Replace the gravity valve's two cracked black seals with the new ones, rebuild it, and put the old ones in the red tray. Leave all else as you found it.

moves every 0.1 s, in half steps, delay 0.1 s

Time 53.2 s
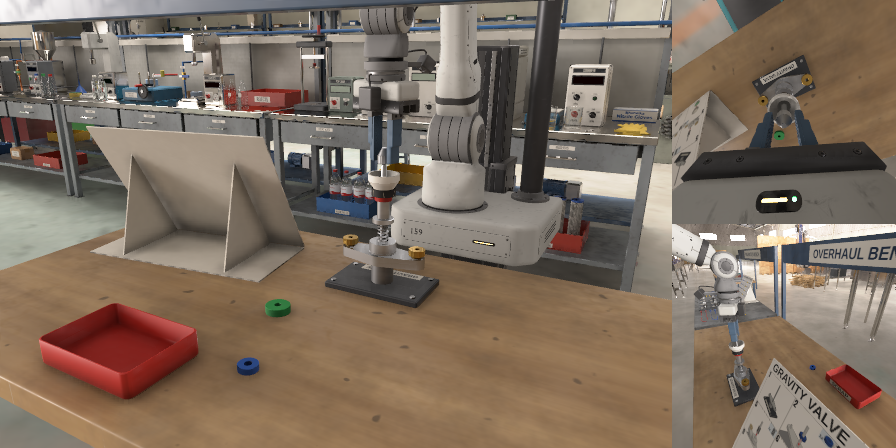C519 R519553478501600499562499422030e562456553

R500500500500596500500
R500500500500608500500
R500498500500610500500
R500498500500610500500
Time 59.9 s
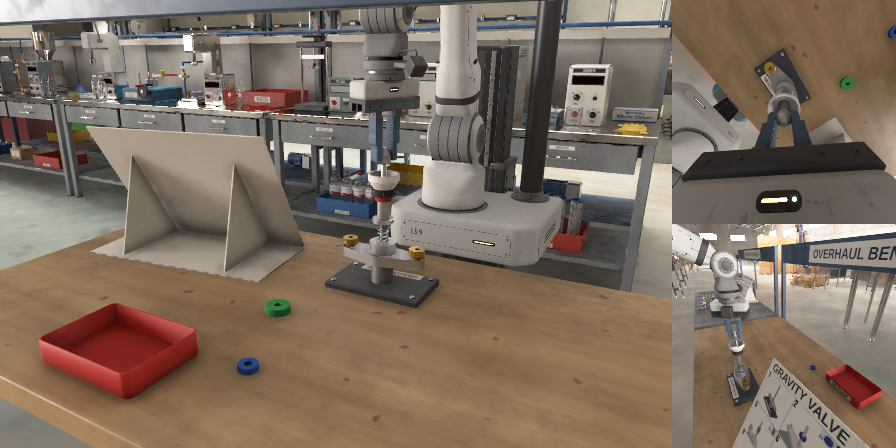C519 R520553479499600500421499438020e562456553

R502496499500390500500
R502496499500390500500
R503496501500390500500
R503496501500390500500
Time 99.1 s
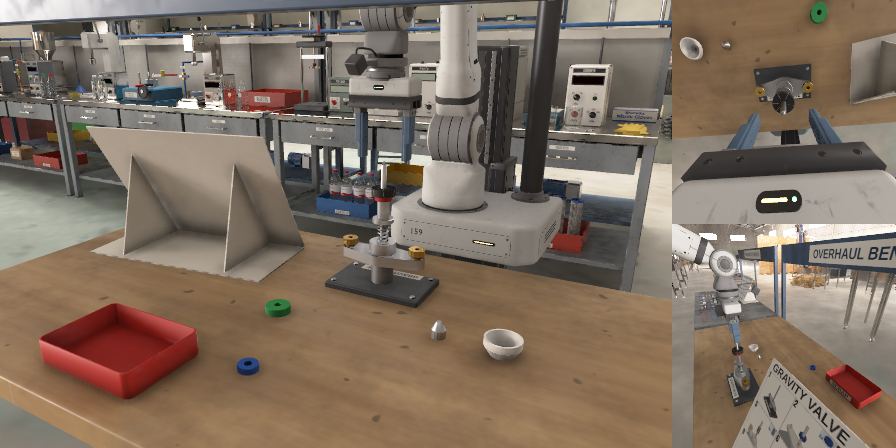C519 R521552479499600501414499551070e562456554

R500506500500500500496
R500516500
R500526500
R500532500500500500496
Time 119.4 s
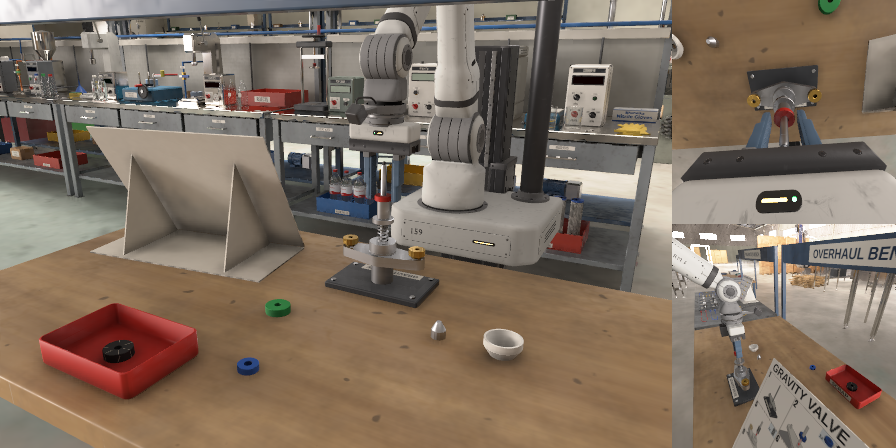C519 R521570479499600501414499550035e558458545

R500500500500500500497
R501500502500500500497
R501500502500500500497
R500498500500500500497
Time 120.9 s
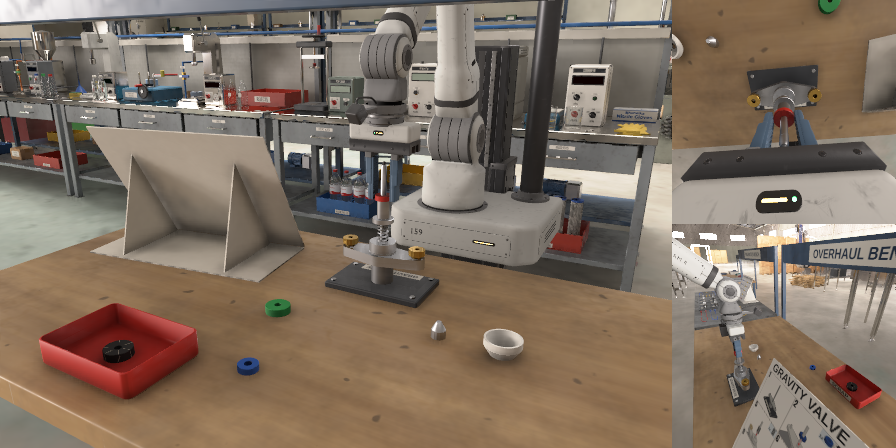C519 R521570479499600502414499550029e558458546

R500490500
R500488500
R500488500
R500488500
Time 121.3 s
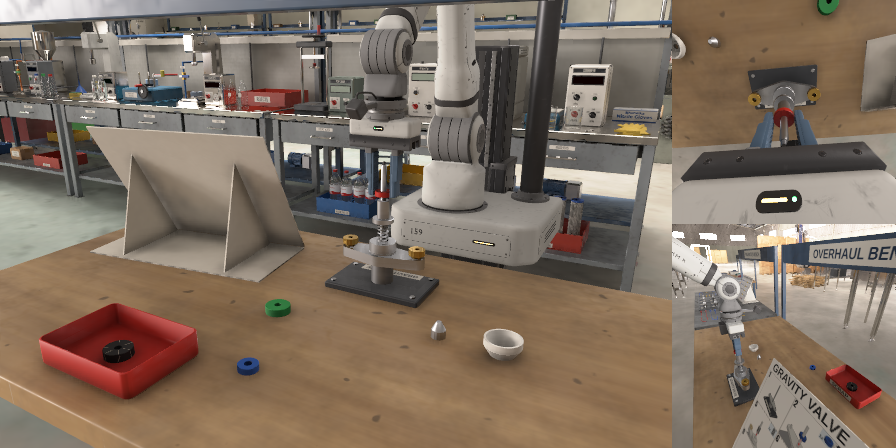C519 R521568479499600501414499550029e558457546

R500488500
R500488500
R500488500
R500490500
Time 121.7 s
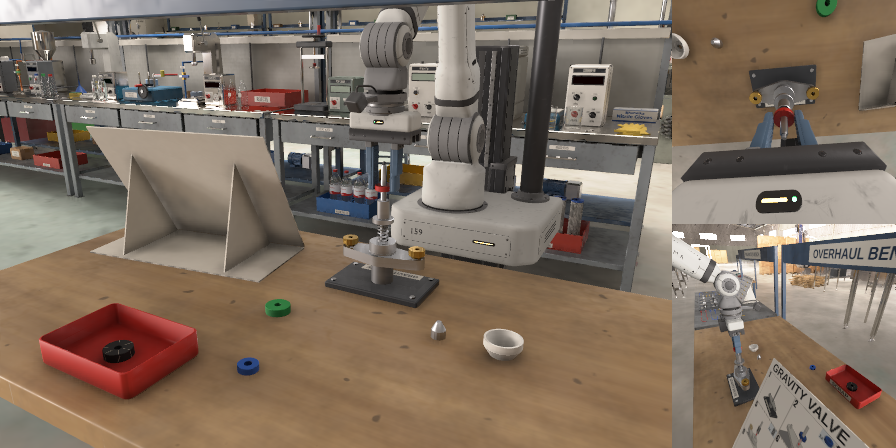C519 R521565479499600501414499550029e559457548

R500490500
R500488500
R500486500
R500486500
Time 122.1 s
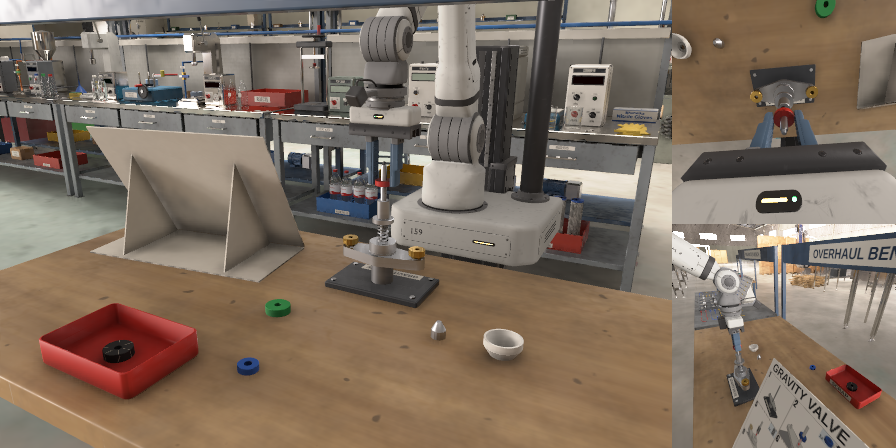C519 R521563479499600502414499550029e559457549

R500488500
R500488500
R500488500
R500488500
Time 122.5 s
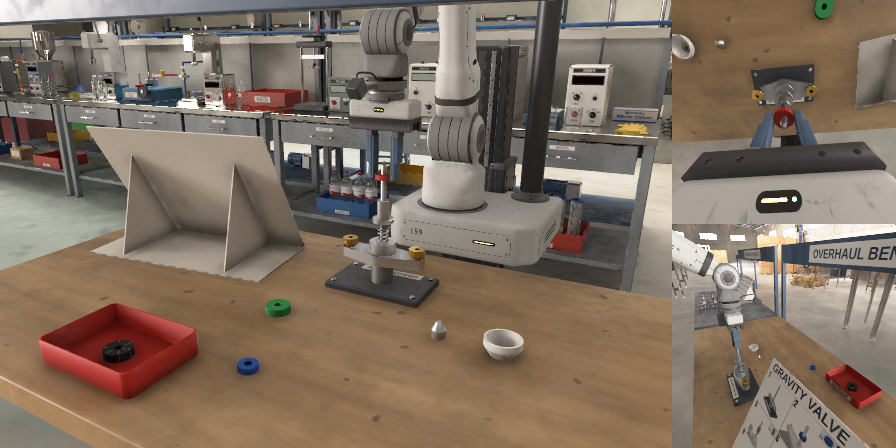C519 R521560479499600501414499550029e560457550

R500490500
R500488500
R500488500
R500488500
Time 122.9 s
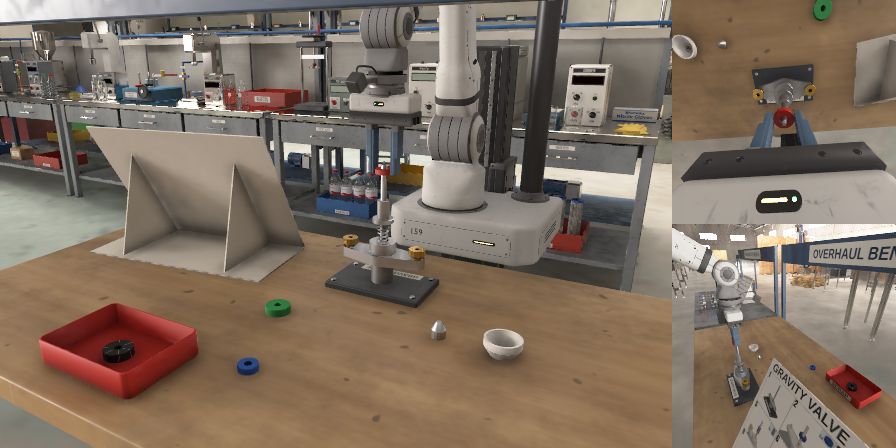C519 R521558479499600502414499550029e560456551

R500488500
R500488500
R500488500
R500488500
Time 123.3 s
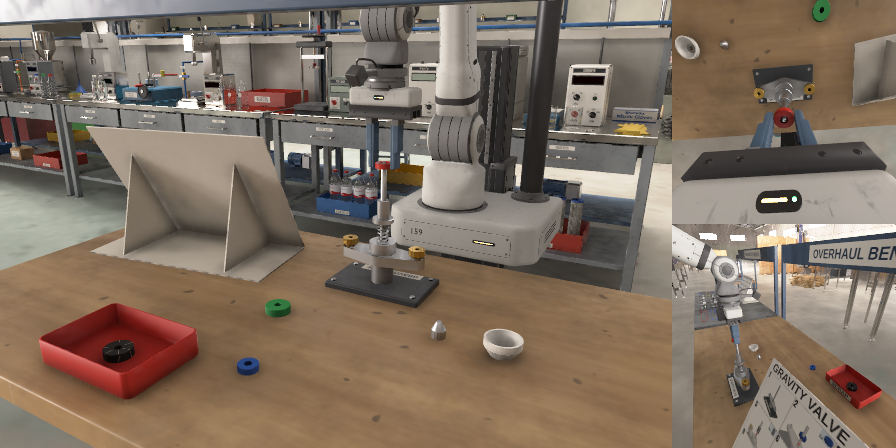C519 R521555479499600501414499550029e561456552

R500488500
R500488500
R500488500
R500488500
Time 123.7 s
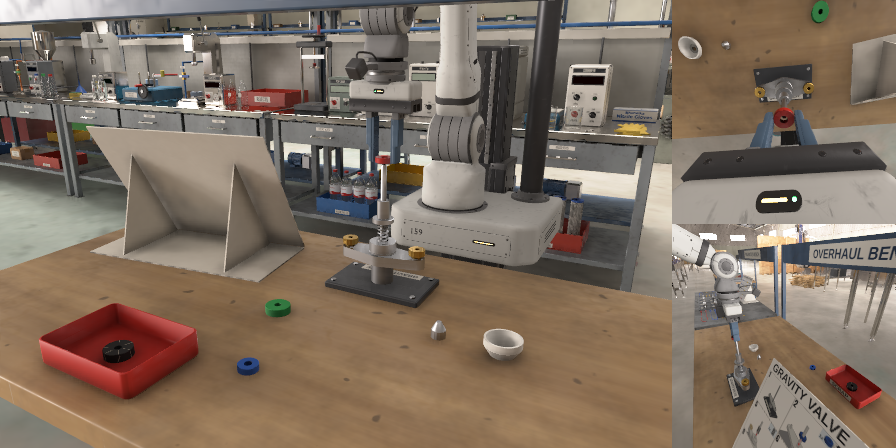C519 R521553479499600501414499550029e561456553

R500488500
R500488500
R500488500
R501490502
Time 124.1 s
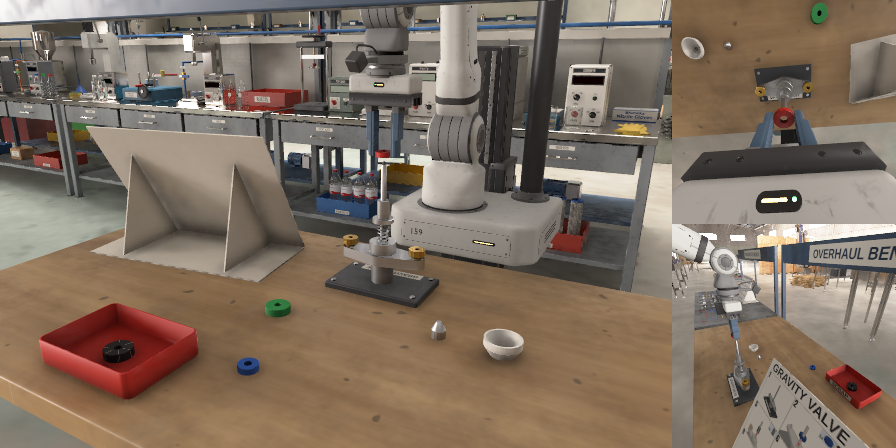C519 R521551479499600501414499550029e562456553

R501494502
R500496500
hold
hold
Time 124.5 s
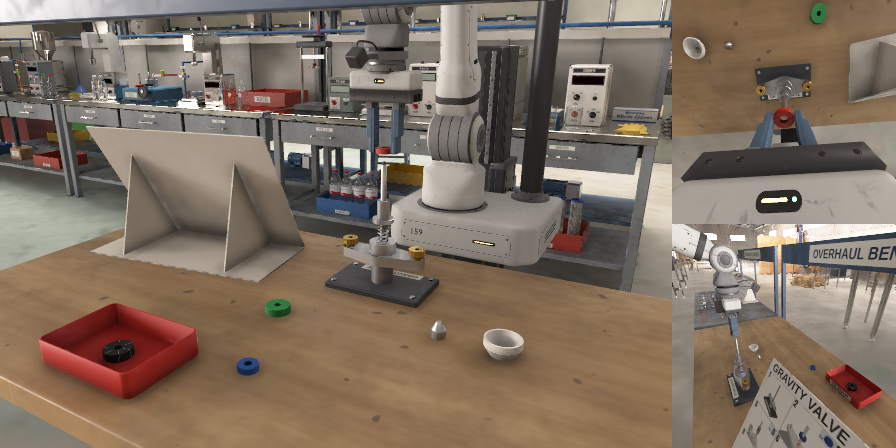C519 R521549479499600502414499550029e562456554

hold
R509500489
R521500478
R535498463
R545498452
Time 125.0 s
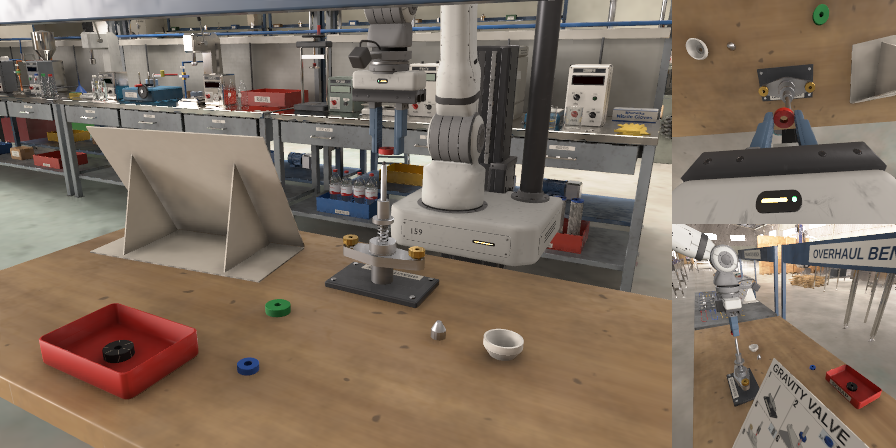C519 R523549477499600502414498551029e562456553

R553498444
R557496439
R561498436
R559502437
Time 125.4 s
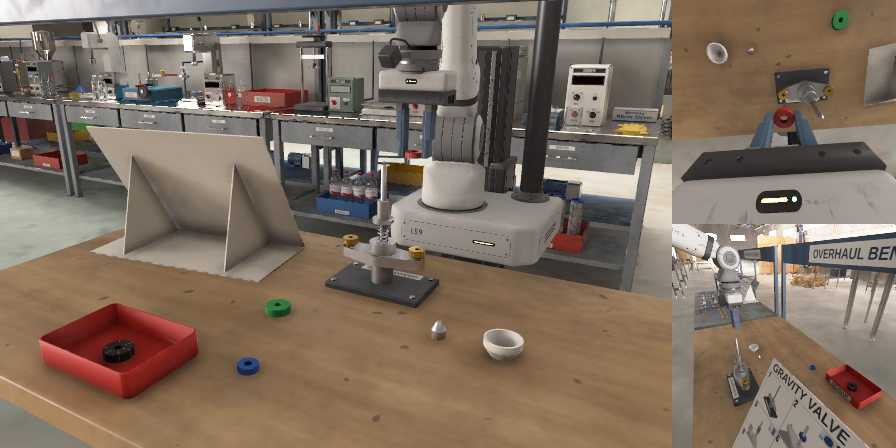C519 R534549466499600502414498550029e562457547

R557514439
R553530444
R545552452
R537568462
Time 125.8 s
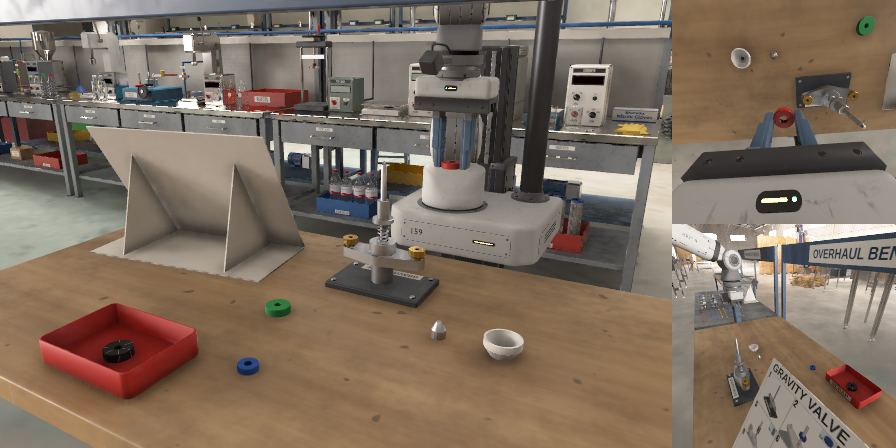C519 R546552453499600502414498551029e563459537

R525578473
R518582480
R513586484
R513586484
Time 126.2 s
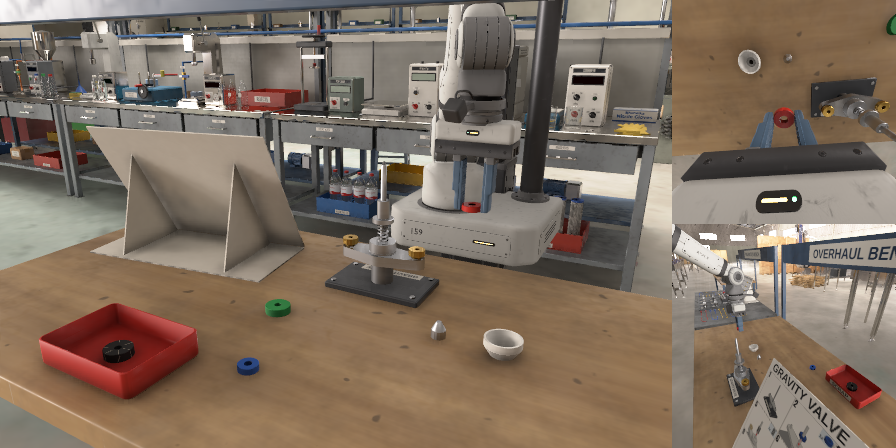C519 R552565447499600502414498550029e563463527

R513584484
R513580486
R509574489
R509568489
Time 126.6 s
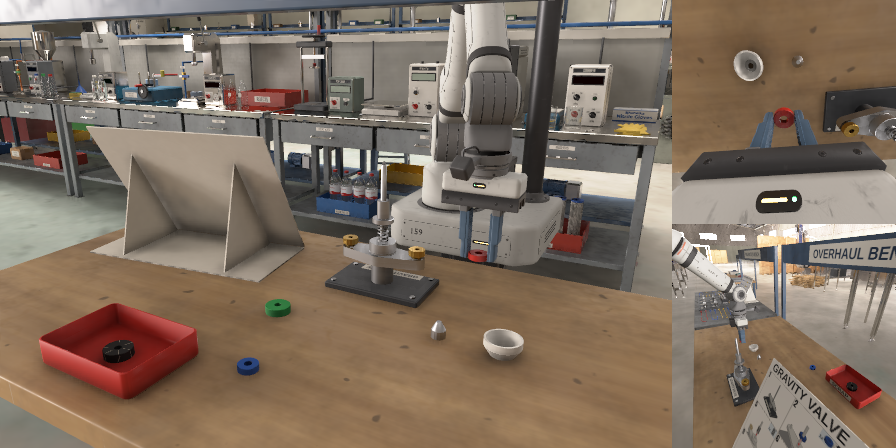C519 R554583444499600502414498550029e563468516

R507560493
R507552495
R503546498
R502542499
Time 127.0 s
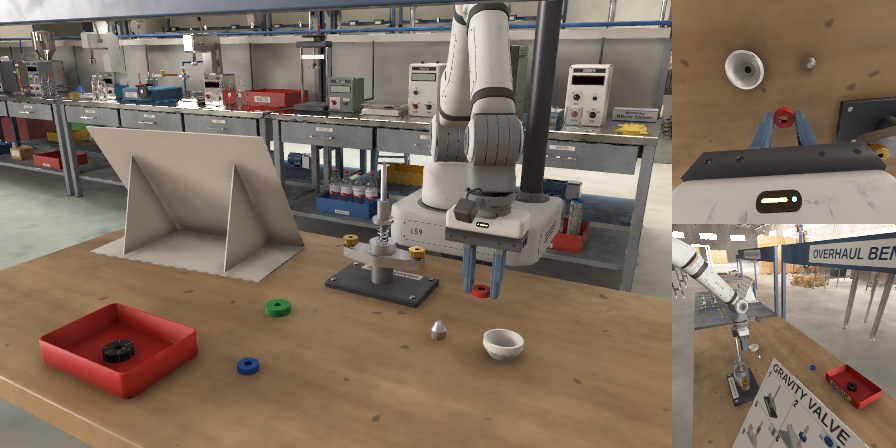C519 R556598442499600502414498550029e562474507

R500536500
R501532502
R501524502
R502518499
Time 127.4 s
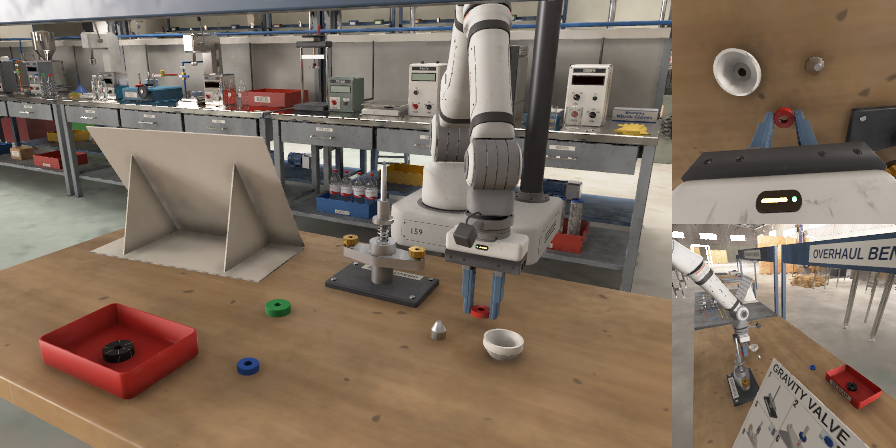C519 R556606441499600502414498550029e562477503

R500508500
R500502500
hold
hold
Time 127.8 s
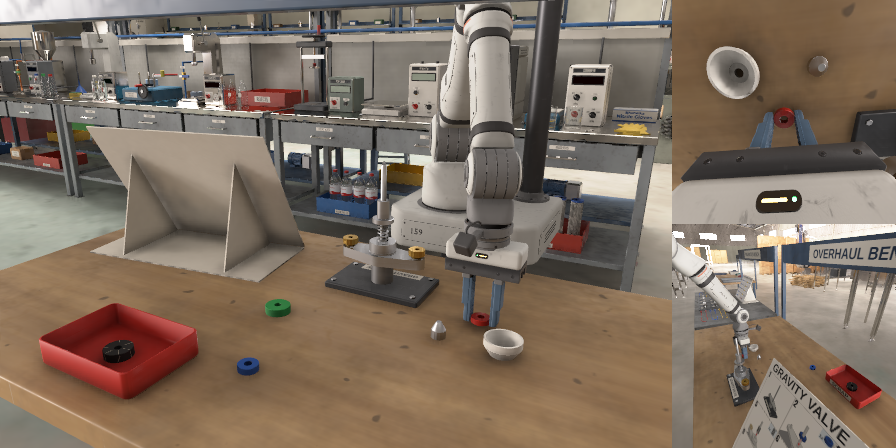C519 R557609441499600502414499550029e562478501

R500500500
hold
R500502500
R500504500
R500504500
hold
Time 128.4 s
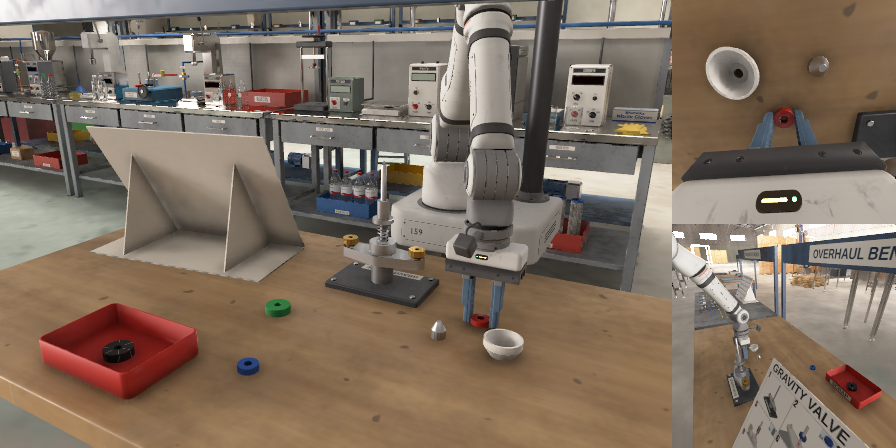C519 R557610441499600502414499550029e562479501

R501502502
R501504502
R500504500
hold
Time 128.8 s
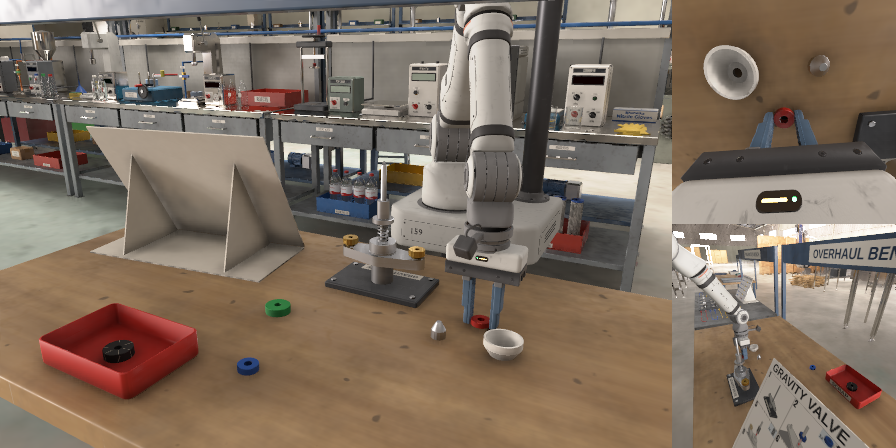C519 R557610442499600502414499550029e562479500

R500502500
R500504500
R500504500
R500500500
hold
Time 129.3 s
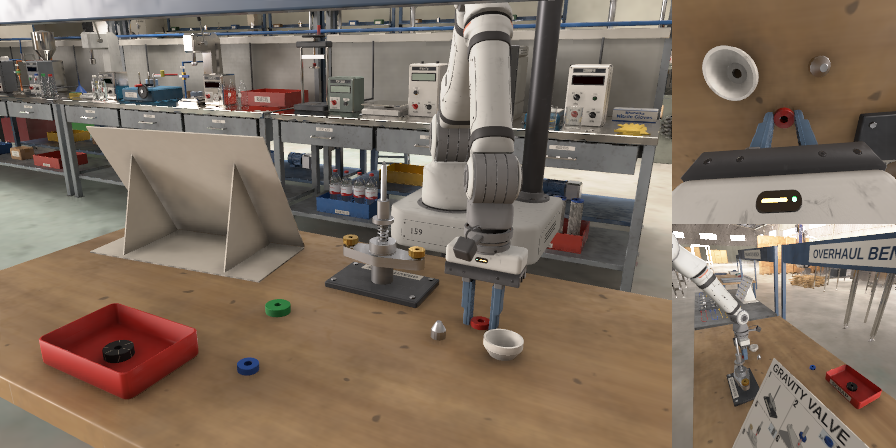C519 R557611441499600502414498550029e562479500

hold
hold
hold
hold
R500500500500500500513
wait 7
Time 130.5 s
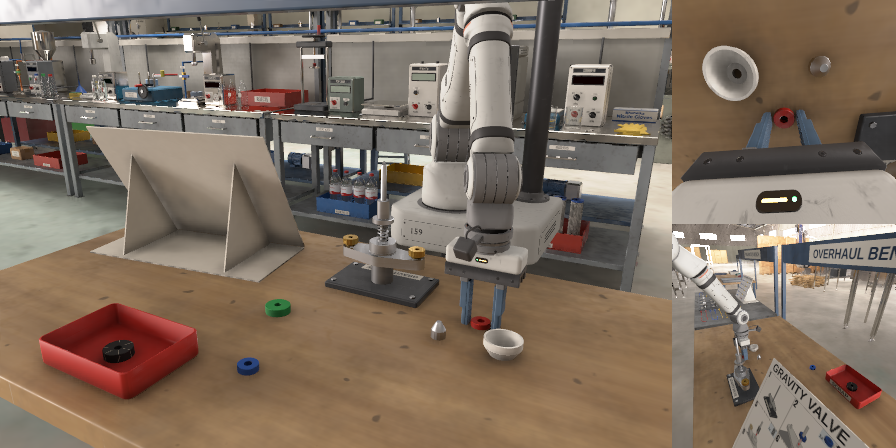C519 R557611441499600502414498550036e562479500

hold
hold
R500490500
R500478500
R500466500
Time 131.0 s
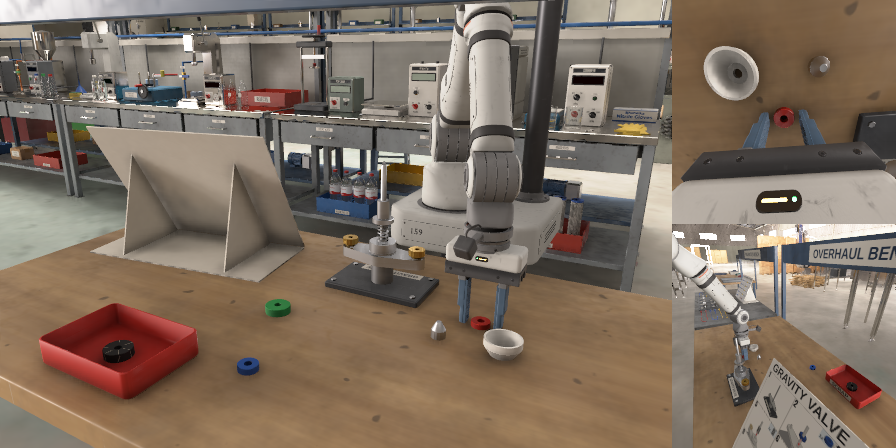C519 R557610441499600502414498550042e562479500

R498456501
R497444502
R495432506
R491424511
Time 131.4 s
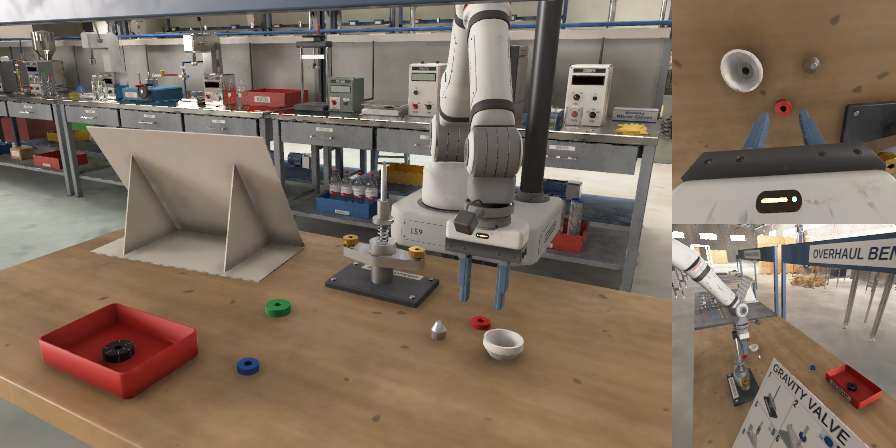C519 R556600442499600501414499550042e562475506

R487418514
R485414517
R485412520
R485410520
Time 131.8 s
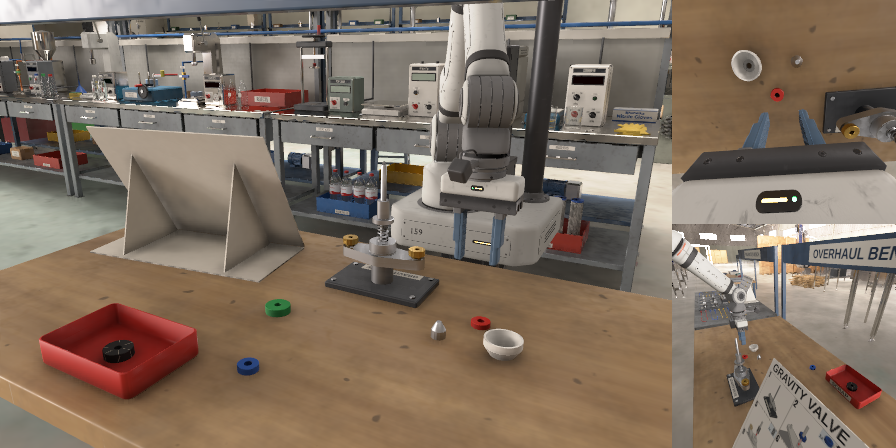C519 R553582445499600501414499550042e562468517

R486410519
R485410517
R484410519
R480412524
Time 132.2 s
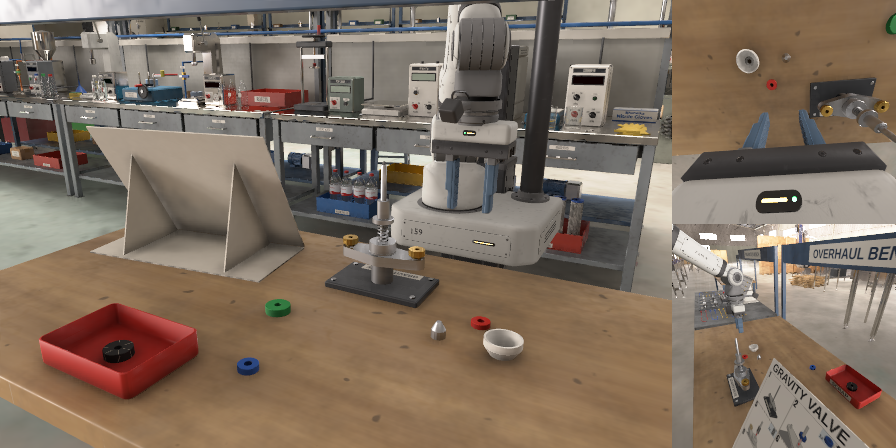C519 R550563449499600501414499550042e563462529

R473420531
R460436544
R448454555
R441474563
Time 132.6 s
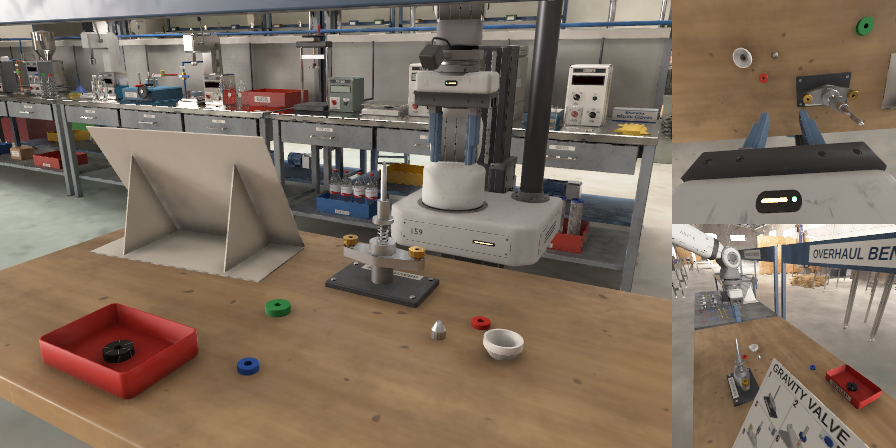C519 R543548456499600501414499550042e563458540

R438488565
R436496566
R438498565
R442504560
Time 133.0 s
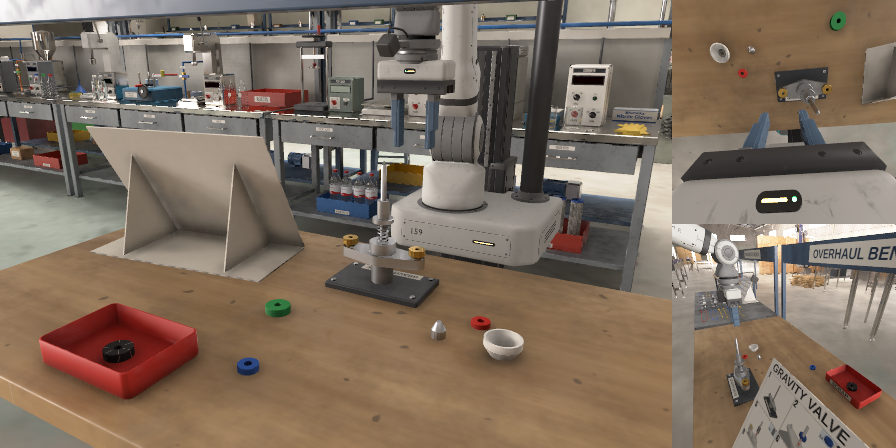C519 R530545470500600501414499550042e563456550

R450510551
R468522532
R486530515
R496530505
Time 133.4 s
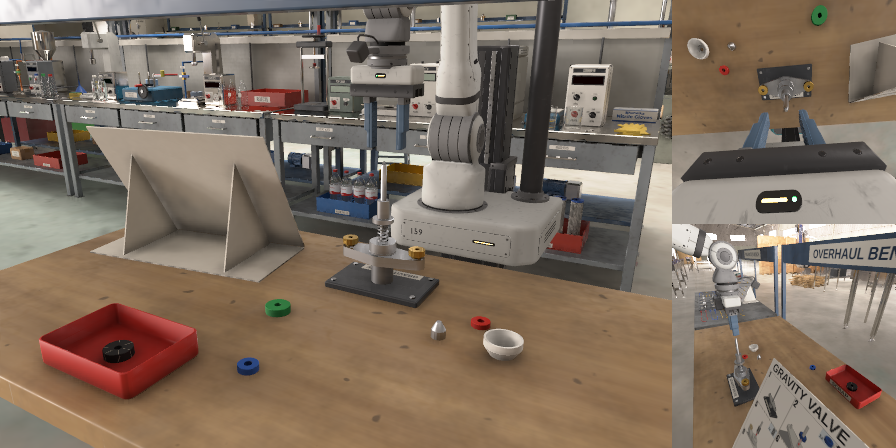C519 R521548478500600501414499550042e563456554

R498520501
R500510500
hold
hold
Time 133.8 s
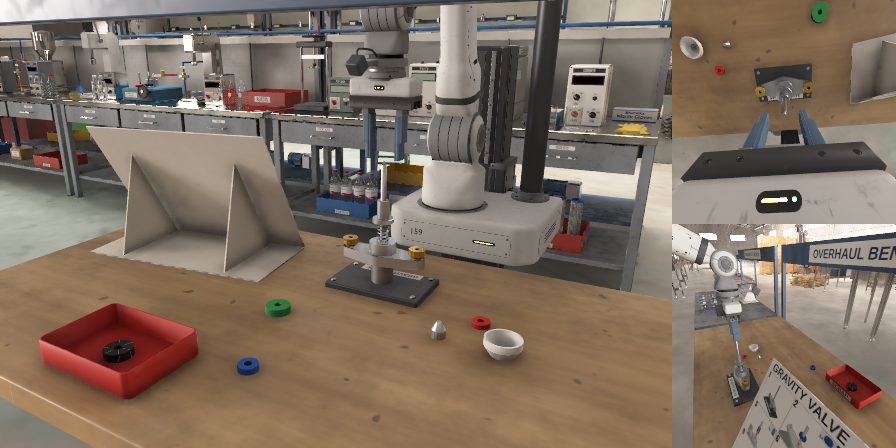C519 R521552479499600501414499550042e562456553

hold
R500506500500502500497
R500516500
R498528501500500500500
R498534501500500500497
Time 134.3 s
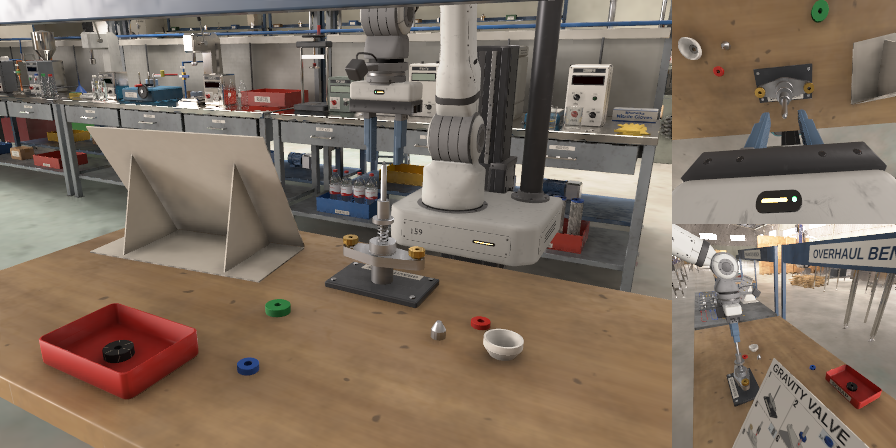C519 R521554479499600502414498551039e561456552

R500540500
R500544500
R500546500
R500546500
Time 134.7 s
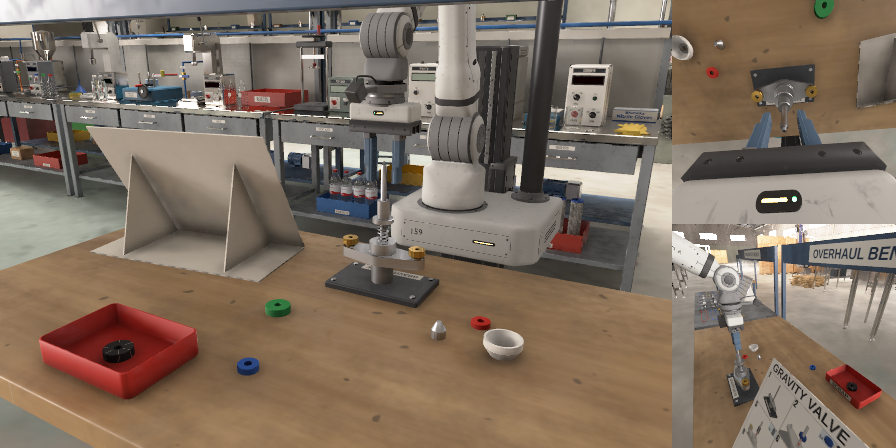C519 R521563479499600502414498551036e560457549

R500540500
R501536502
R500528500
R500522500
